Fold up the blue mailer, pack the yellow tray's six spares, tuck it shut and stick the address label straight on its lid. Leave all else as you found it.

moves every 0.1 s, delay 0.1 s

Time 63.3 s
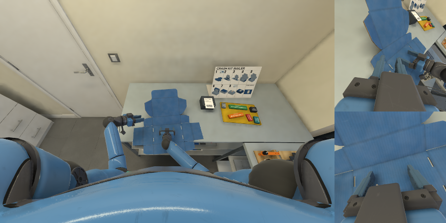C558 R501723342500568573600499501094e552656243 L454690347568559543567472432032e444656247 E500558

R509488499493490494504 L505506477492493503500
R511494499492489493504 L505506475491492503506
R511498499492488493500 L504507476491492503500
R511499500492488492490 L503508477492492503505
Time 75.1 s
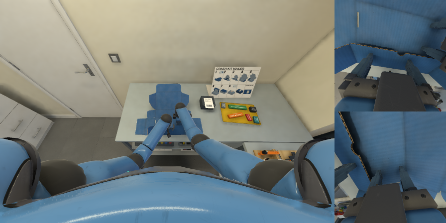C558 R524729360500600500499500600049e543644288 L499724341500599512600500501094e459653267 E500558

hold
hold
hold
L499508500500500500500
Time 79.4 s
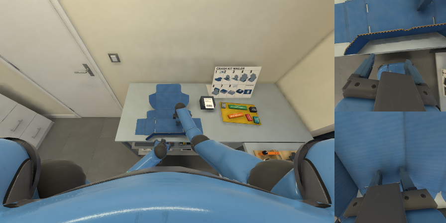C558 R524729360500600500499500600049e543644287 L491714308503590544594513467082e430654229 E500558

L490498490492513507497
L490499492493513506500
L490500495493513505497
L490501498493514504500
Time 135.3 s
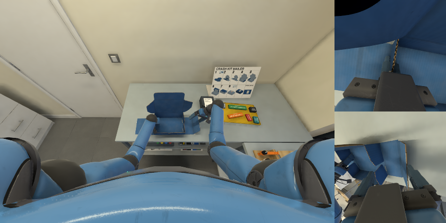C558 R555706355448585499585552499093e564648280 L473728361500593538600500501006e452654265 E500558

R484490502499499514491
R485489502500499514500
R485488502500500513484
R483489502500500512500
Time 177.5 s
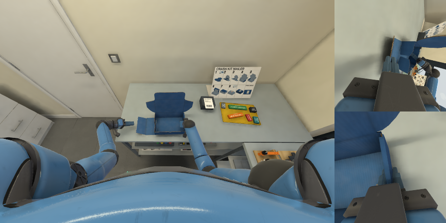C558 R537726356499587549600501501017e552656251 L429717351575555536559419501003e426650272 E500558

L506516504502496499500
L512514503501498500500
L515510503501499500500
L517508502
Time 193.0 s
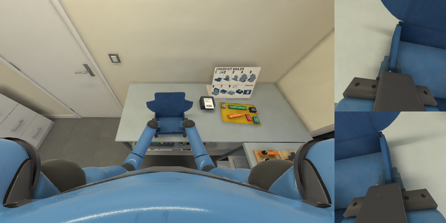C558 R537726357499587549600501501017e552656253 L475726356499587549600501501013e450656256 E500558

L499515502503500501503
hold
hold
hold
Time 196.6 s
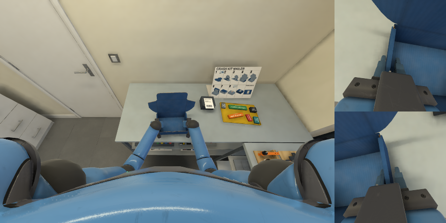C558 R545723355499587550600501501026e553656247 L483723354499586551600500502026e451656254 E500558

R524500500 L524500500
R525500499 L524500500
R525500498 L525500500
R524500498 L525500500
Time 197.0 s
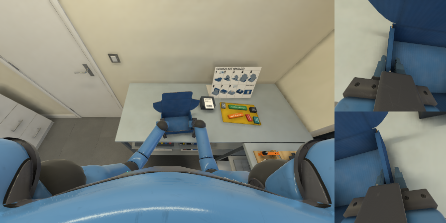C558 R555723355499586550600501501026e554656247 L493723354499586551600500502026e454655257 E500558

R524500499 L524500501
R522501500 L522500501
R518501500 L519500500
R513500500 L513500500
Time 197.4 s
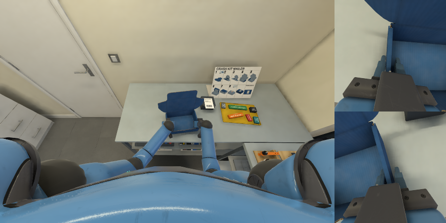C558 R566724354499586550600501501026e555656248 L504723354499586551600500502026e460653262 E500558

R508499500 L508500499
hold
R501500500
hold
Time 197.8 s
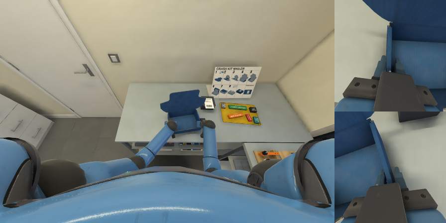C558 R569724354499586550600501501026e555656248 L507723354499586551600500502026e461653262 E500558

R500500500
R500499500500500500512 L500499500500500500512
R500495500 L500495500
R500489500 L499490500
R500479501 L499481499
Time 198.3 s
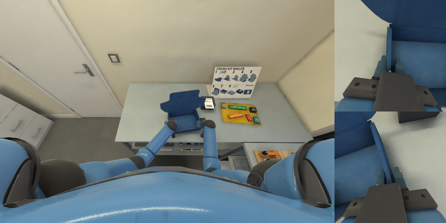C558 R569721354499586550600501501037e555656247 L507721354499586551600500501026e460653262 E500558

R501471502 L499473497
R501467503 L500469498
R502467503500498499500 L500469499500501501500
R507472503499492497500 L493474497499504503500
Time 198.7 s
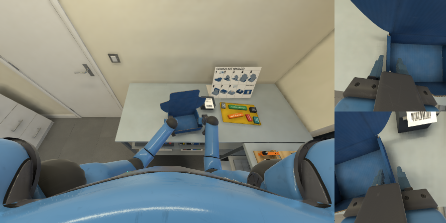C558 R570707356499586550600500502038e555656248 L507708354500586551600500501038e459654260 E500558

R512480502498487495524 L484481495499508505500
R513486502497484493500 L477488494499511506500
R513490502497483493500 L475494493499513507500
R513491501497483493500 L474498492499514508500
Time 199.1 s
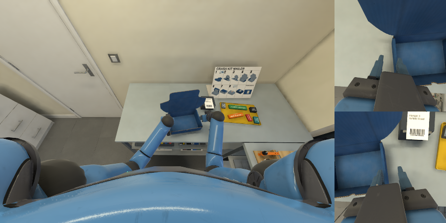C558 R575700356496589546596491525057e557656252 L498702351500587550598509485038e454655255 E500558

R513491501497483493500 L474498491499514508500
R514491501498484493500 L474498491499513507500
R515492502498484493500 L474497491499513507500
R515492501497483493500 L474497491499513508500
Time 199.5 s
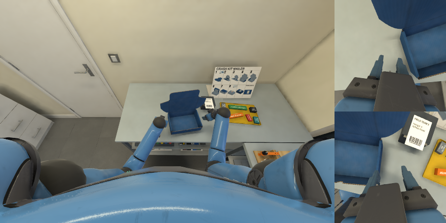C558 R582697357494591542585483549062e559655258 L486701347501587549591519464038e449656248 E500558

R515492501497483493500 L474498491499513508500
R515493500497483493500 L475498492499513507500
R514492501497483492500 L476498492499512507500
R514492501497484492500 L482499493499509505500
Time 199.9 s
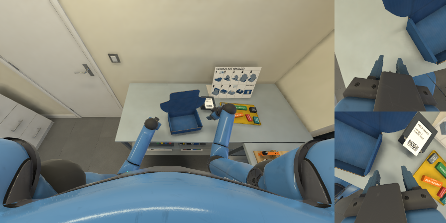C558 R588693357494593536567477571062e562653263 L475700343501588547580528447038e445656242 E500558

R515491501497484493500 L489499496499506503500
R515492501497483493500 L495500498
R515493501497483493500 L499500500
R516492501497484493500
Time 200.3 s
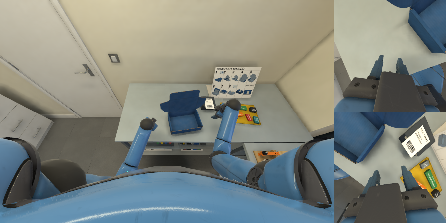C558 R595690357496595530544475586062e566652269 L472700342501589546576529442038e445656240 E500558

R515492501498484493500
R514492501498484493500
R513493501497485494500
R510494501498489495500
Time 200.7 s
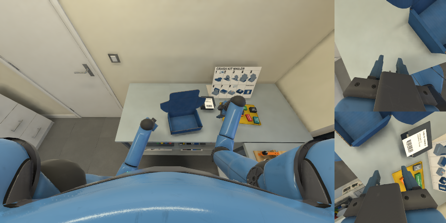C558 R601687358498597526519475595062e569650273 L472700342501589546576529442038e445656240 E500558

R506496501499493497500
hold
R501499500500499499500
hold
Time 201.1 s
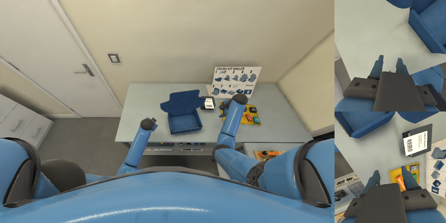C558 R603686358500597525512475596062e569649274 L472700342501589546576529442038e445656240 E500558

hold
hold
L499500500
L498500499 B500499500
L498500499 B501497500
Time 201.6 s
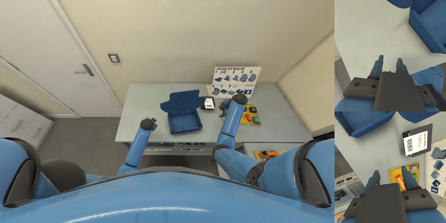C558 R603686358500597525512475596062e569649274 L472700342501589546576529442038e445656240 E500558

L497499499 B501496500
L496499499 B501496500
L495500499500500501500 B501495500
L494500498 B502494500
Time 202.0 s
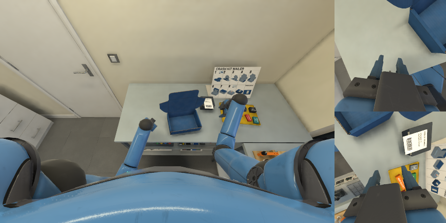C558 R603686358500597525512475596062e569649274 L470700342500589546576530442038e445656239 E500558

L493500498 B502493500
L493500498 B502493500
L492500498 B502492500
L491500497 B502491500
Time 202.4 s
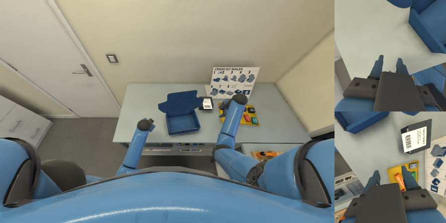C558 R603686358500597525512475596062e569649274 L467700341500589546576530442038e444656237 E500558

L490499497 B502490500
L489499497 B503489500
L489500497 B503488500
L489500497 B503488500
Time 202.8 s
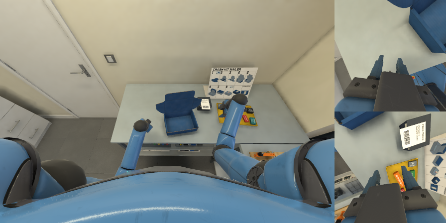C558 R603686358500597525512475596062e569649274 L462700340500589546576530442038e444656235 E500558

L487500497 B503488500
L486500497 B504487500
L486500497 B504486500
L486500496 B504486500
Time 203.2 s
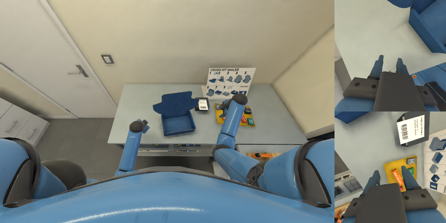C558 R603686358500597525512475596062e569649274 L456700339500589546576530442038e445656233 E500558

L486500496 B503485500
L485500496 B504484500
L485499496 B504484500
L485499496 B504485500
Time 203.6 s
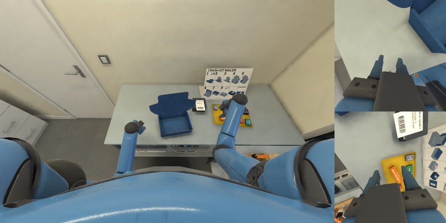C558 R603686358500597525512475596062e569649274 L449700337500589546576530442038e445656230 E500558

L484500496 B504484500
L483500495 B504484500
L484500495 B504484500
L484500496 B504484500
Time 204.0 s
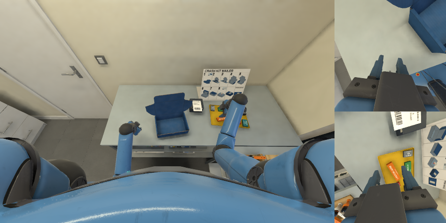C558 R603686358500597525512475596062e569649274 L442700335500589546576530442038e447655228 E500558

L483500496 B504483500
L484499496 B504483500
L484499495 B505484500
L484500496 B504484499
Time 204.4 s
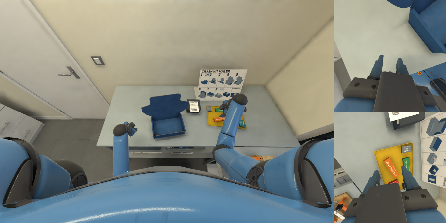C558 R603686358500597525512475596062e569649274 L435700333500589546576530442038e448655227 E500558

L483500496 B504484499
L484500496 B504484500
L485500495 B504484500
L485500496 B504485500
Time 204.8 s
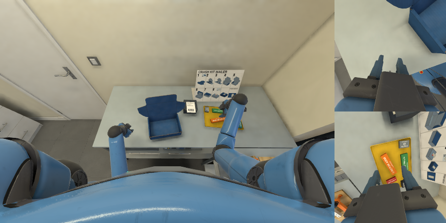C558 R603686358500597525512475596062e569649274 L428700331500589546576530442038e451655228 E500558

L485500496 B504485500
L485500496 B504486500
L486500496 B503486500
L487499497 B503487500
